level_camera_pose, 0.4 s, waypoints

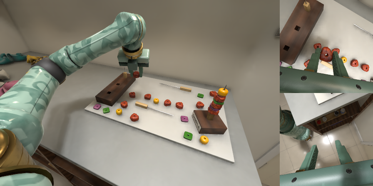R 517 154 45, -36 90 23, 55 0 84, 44. L -15 247 474, 7 91 42, 99 -1 -14, 29. Base. Head 38 37. Camera 403, 0 60 80, 100 0 0
R629539261464590523555500584044 L496562368507591542599499486029 B500500500 E500500

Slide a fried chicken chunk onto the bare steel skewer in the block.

L478545400507590542599499486025
